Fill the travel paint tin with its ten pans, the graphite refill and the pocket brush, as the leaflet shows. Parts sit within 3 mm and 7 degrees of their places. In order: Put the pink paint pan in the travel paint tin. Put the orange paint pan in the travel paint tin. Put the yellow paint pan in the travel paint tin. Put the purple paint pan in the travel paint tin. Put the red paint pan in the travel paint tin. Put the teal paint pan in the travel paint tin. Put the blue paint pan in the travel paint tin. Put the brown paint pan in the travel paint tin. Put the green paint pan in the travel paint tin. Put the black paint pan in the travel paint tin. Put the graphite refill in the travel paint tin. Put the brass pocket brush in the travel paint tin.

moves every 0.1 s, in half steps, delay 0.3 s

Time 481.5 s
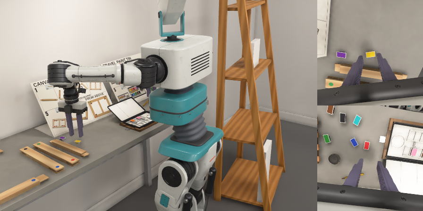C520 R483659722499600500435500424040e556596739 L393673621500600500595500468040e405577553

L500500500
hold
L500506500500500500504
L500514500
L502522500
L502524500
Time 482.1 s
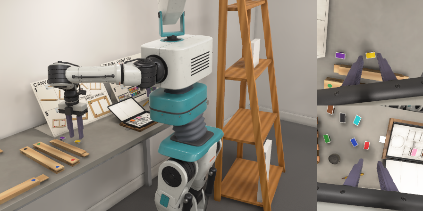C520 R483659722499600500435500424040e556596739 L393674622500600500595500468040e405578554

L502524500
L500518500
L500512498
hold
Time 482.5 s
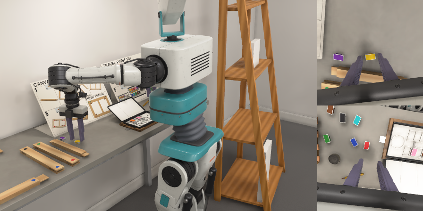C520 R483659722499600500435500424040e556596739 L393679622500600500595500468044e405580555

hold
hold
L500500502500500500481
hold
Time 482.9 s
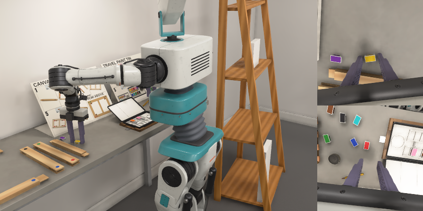C520 R483659722499600500435500424040e556596739 L393681621500600500595500468044e405582555

L500500500
hold
hold
L500500500500500500495
L500488500
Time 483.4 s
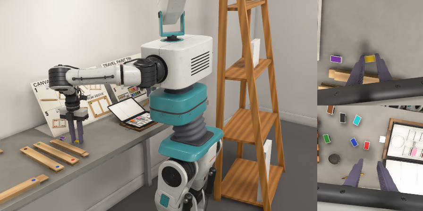C520 R483659722499600500435500424040e556596739 L393681622500600500595500468029e405582555

L500468500
L516456512500504500500
L544458534500508500500
L547470539500508500500
L524486522
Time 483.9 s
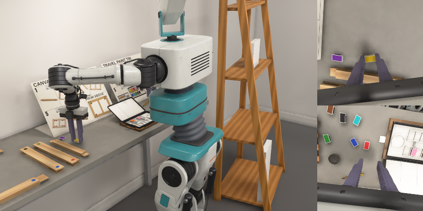C520 R483659722499600500435500424040e556596739 L393678621500600500595500468029e405580554

L505498503500502498500
hold
hold
L533496528500506500500e500492529
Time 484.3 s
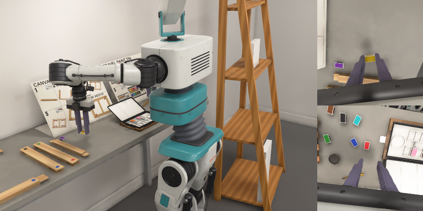C520 R483659722499600500435500424040e556596739 L401672628500600500593500464029e405577558

L564494553500512500500e501488553
L580492565498514502500
L583490568500512500500
L583492568502512498500
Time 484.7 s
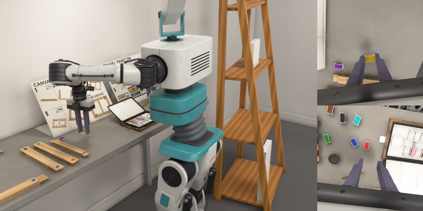C520 R483659722499600500435500424040e556596739 L403672630501600501592500462029e404577560

L581494567502514498500
L584492566500514500500
L584492566500512500500
L580492565500512500500
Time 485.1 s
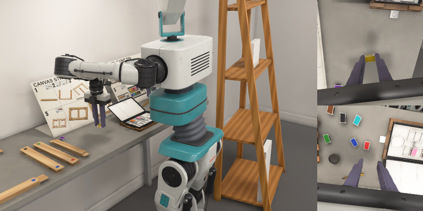C520 R483659722499600500435500424040e556596739 L421670644500600500588500453029e406576576

L576494564500514498500e536500578
L575500561502514498500
L570508556502512500500
L544528534502510500500
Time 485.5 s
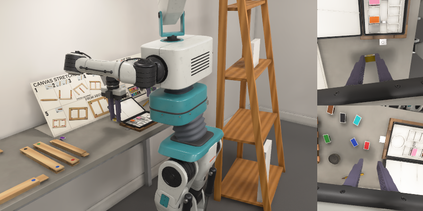C520 R483659722499600500435500424040e556596739 L439668659500600500583500444029e411577594

L517544514
L502540502
L498526500
L498512500
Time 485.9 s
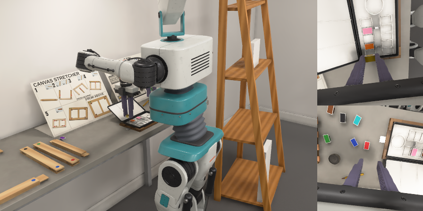C520 R483659722499600500435500424040e556596739 L452671670500600500578500437029e419579607

hold
hold
hold
L500500500500502500500
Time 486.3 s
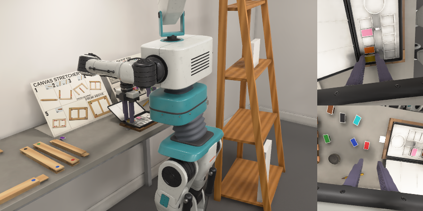C520 R483659722499600500435500424040e556596739 L453677670500600501577500437029e420583608

L500502498
L502506498
L502510498
L500508500
hold
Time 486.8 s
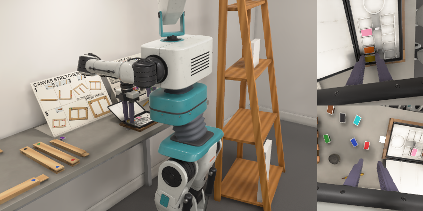C520 R483659722499600500435500424040e556596739 L453677670500600501577500436029e420583608

hold
hold
L500500500500500500514
L500500500500500500509
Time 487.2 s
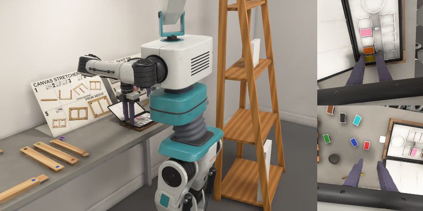C520 R483659722499600500435500424040e556596739 L453678670500600501577500436029e420584608

hold
hold
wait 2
L500482500
L500450500
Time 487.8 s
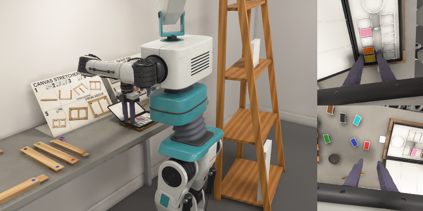C520 R483659722499600500435500424040e556596739 L453678670500600500577500436038e420584608

L500420500
L500402500
L496394499
L495396497498500500500
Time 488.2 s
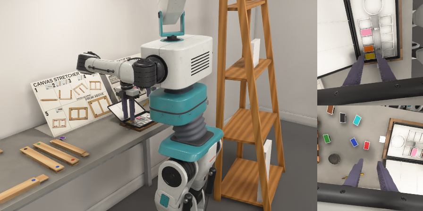C520 R483659722499600500435500424040e556596739 L453671670500600501577500436038e419581607

L480414489
L457444480498498500500
L437472472
L423494467
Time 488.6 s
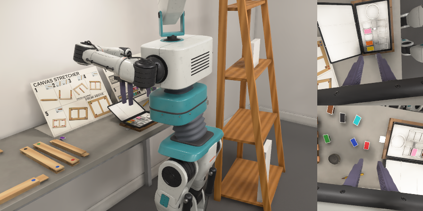C520 R483659722499600500435500424040e556596739 L452649669500600501577500436038e418569604

L414506461500498500500e472500441
L405514457
L401514456
L402516454
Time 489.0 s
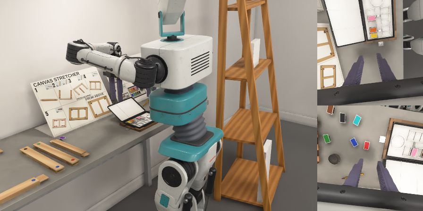C520 R483659722499600500435500424040e556596739 L437644663501600500578500437038e413566594

L402516454500498502500
L399518455
L399518455
L402516454498498500500
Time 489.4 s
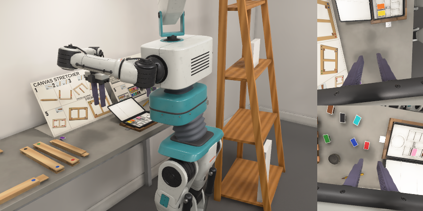C520 R483659722499600500435500424040e556596739 L416647653501600501578500437038e408568580

L404514454
L405516457500498502500
L411518460e498506483
L420522464500498502500
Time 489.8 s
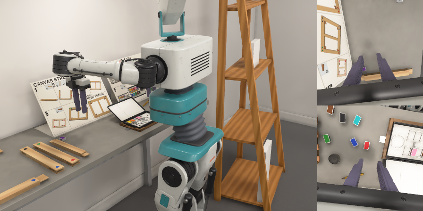C520 R483659722499600500435500424040e556596739 L394650643501600500579499439038e405572570

L435538471
L449568479500498500500
L466580486
L487574495
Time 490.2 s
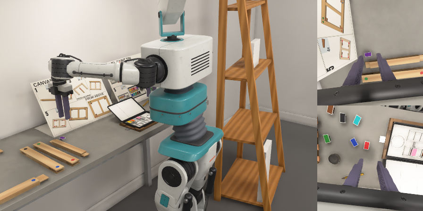C520 R483659722499600500435500424040e556596739 L376655634501600500580500440038e405574566

L498554502
L500534502
L500518500
hold
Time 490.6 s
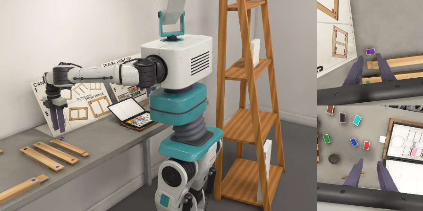C520 R483659722499600500435500424040e556596739 L370671631501600500580499440038e405583568

hold
hold
hold
L503508503500500500506
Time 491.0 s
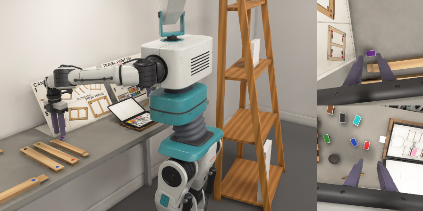C520 R483659722499600500435500424040e556596739 L370674631501600500580500440038e405586569

L507518504
L507524504
L505526503
L503522503
L502516500
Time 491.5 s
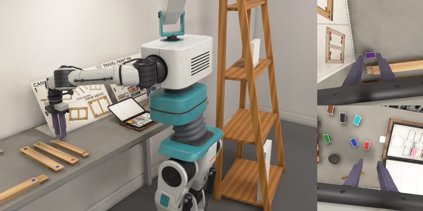C520 R483659722499600500435500424040e556596739 L371677632501600500580500440044e405586569

L500508500
hold
hold
L500500500500500500481
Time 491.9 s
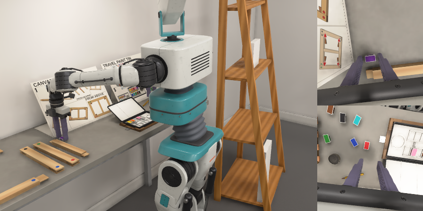C520 R483659722499600500435500424040e556596739 L372681632501600500580500440044e405589570

hold
hold
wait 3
L500496500
L498474500500500500495
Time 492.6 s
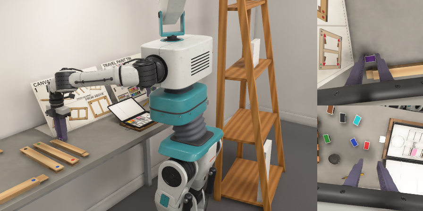C520 R483659722499600500435500424040e556596739 L372681632500600500580500440029e405589570

L498448498
L503426495
L509418488
L516432465
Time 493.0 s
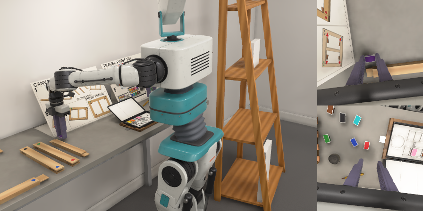C520 R483659722499600500435500424040e556596739 L371677632500600500580500440029e405588570

L527456441
L538474422e508472410
L541484415
L540492423
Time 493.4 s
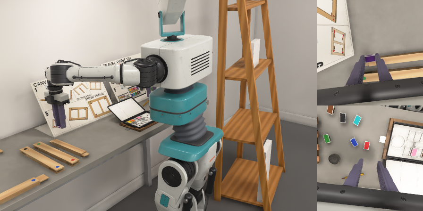C520 R483659722499600500435499424040e556596739 L374662627500600500580500440029e404580562

L532496437
L516498465
hold
hold
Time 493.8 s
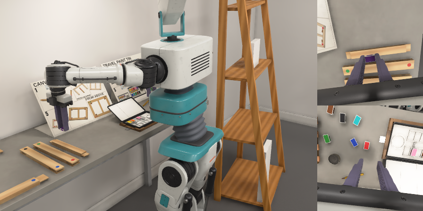C520 R483659722499600500435500424040e556596739 L383659610500600501580501440029e407576543

hold
B500500499
B500500491
B500500476
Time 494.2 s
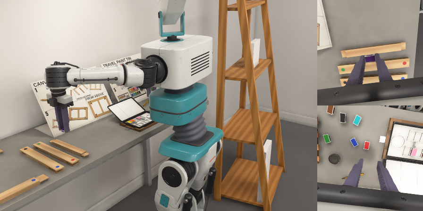C520 R483659722499600500435500424040e556596739 L384658607501600500580500440029e408575538

R502500502 L502500502 B500500459
B500500446
R502500500 L502498502 B500500437
B500500433
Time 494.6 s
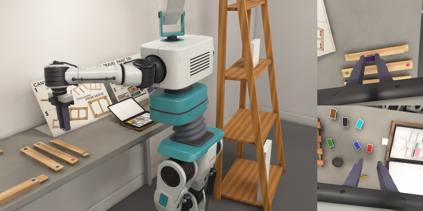C520 R489659724499600501432500427040e560596737 L384659614501600500577500436029e406576542

R502500500 B500500434
B500500440
B500500451
R498500498 L500500500502500500500 B500500466
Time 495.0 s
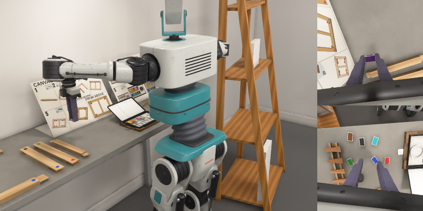C520 R512659729499600501419500441040e584596729 L389658641501600500563499423029e396575565

L498500500 B500500482
R498500500 L498500498
R496500501 L498502498
hold
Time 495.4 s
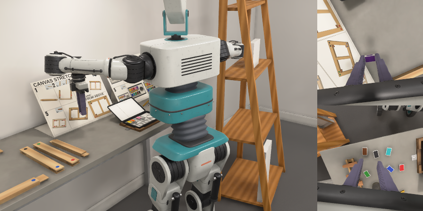C520 R529659729499600501412499453040e602596718 L395658659500600500552500415029e392575585

R500500500 L500500500
hold
hold
hold
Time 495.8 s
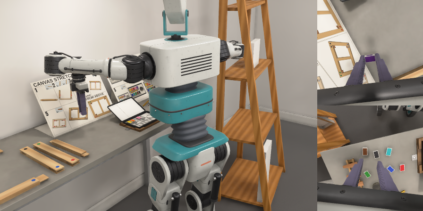C520 R529659729499600501412500453040e602596718 L394659659500600500552500415029e392576586

L528502510500496500500
L560504524500492500500
L585506533500492500500
L598508538500490500500
L604510539500488500500
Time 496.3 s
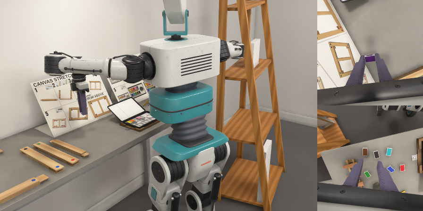C520 R529659729499600501412500453040e603596718 L397659660501600501553500415029e392576587

L604510539500488498500e519496572
L604508539500488498500
L604508541500488500500
L604510539500488500500
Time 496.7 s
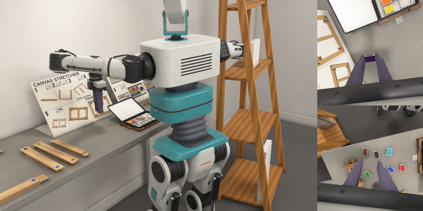C520 R529659729499600501412500453040e603596718 L417660668500600500560500420029e394576599

L604508539502488498500
L602508539502488498500
L598510538500488500500e555502576
L590514536500488500500
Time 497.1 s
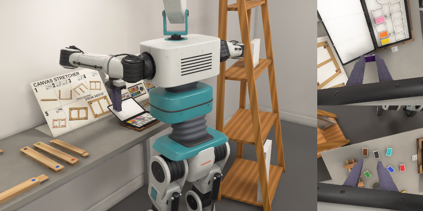C520 R529659729499600501412500453040e603596718 L440662677500600499567500426029e400576617

L581520532502490498500
L554536522502492498500
L525550509
L507542504
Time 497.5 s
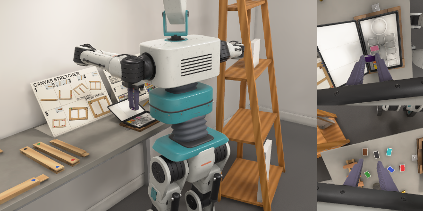C520 R529659729499600501412500453040e603597718 L461665685499600499574500432029e412577633

L502526500
hold
L500504500500498500500
hold
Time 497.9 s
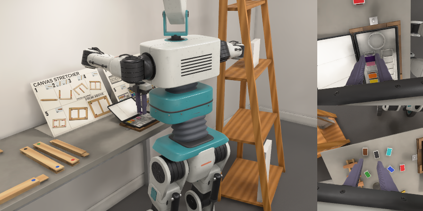C520 R529659729499600501412500453040e603597718 L469673688500600500576500435029e418583639

hold
L498504500
L498508500
L498510500
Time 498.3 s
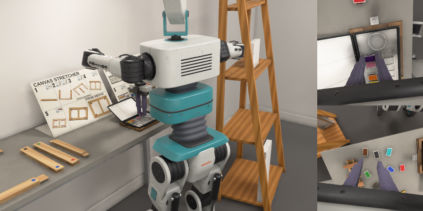C520 R529659729499600501412500453040e603597718 L469675688500600500577500436029e418584639

L498508500
L498510500
L498510500
L500508500
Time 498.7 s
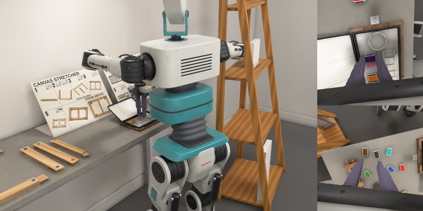C520 R529659729499600501412500453040e603597718 L469676688500600500577500436029e418585639

hold
hold
hold
R488500497500510500504 L500500500500500500515
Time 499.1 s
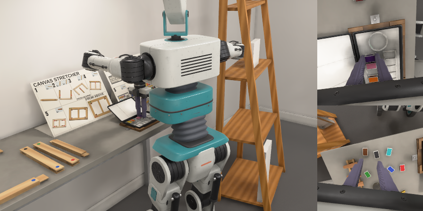C520 R529659729499600501412500453040e603597718 L468678688500600500577500436029e418586639

R475502494500522500500 L500494500500500500509
R465504492500530500500 L500470500
R459506489500534500500 L500440502
R458506487500536500500 L500414502
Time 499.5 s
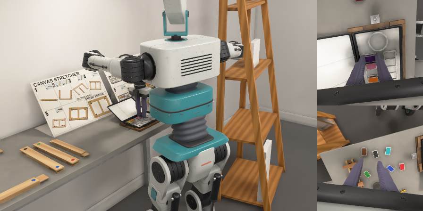C520 R527659729499600501410499457040e602597718 L468678688500600500577500436029e418586639

R456506488500536500500 L498400500
R455508490500536500500 L498398500
R457508489500536500500 L495404497
R459508489500536500500 L479426483
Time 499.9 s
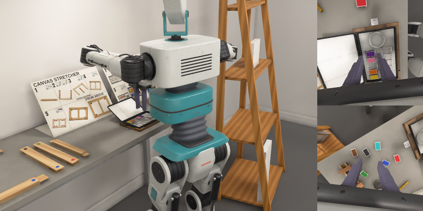C520 R518660726500600501402500482044e594600721 L468664689500600501577500436038e417579638

R457506489502536500500 L461452471
R459506489502536500500 L447480462e461484453
R461506489500536502500 L438500456e457496445
R465506490500536502500 L429514450e451506434
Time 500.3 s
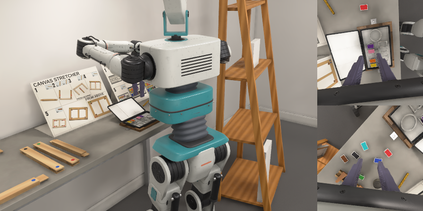C520 R509662724500600501400500510044e584603723 L465645686500600501577501436038e414569634

R469506491500536500500 L422520444e453510426
R471506494500536500500 L419522441e454512418
R473508494500536500500 L419522441e459514415
R467520493500536500500 L417524441e466514413
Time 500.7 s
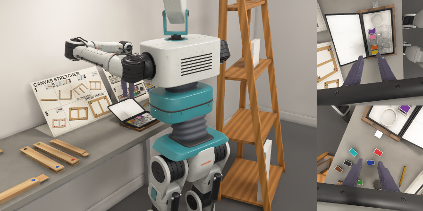C520 R501663722500600501407500537044e576606724 L451646676500600501577500436038e404568621

R463534490500534500500 L417524441
R477536495502524502500 L419524441
R494534499502514502500 L419524441
R502528500 L419522441
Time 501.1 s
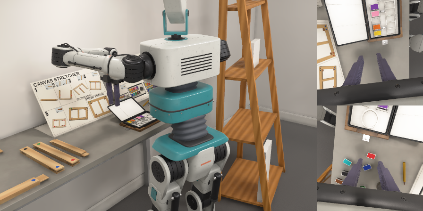C520 R494667720501600501421500561044e569608723 L433651663500600501577500436038e395571602

R500520500 L421522442
L431520450
R500504500 L449516462
L471508481
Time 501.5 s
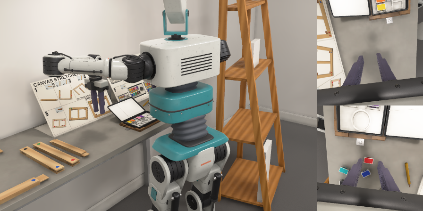C520 R492674720500600501427500568044e567612722 L415656650500600501577500436038e392575582

hold
hold
hold
R502508500
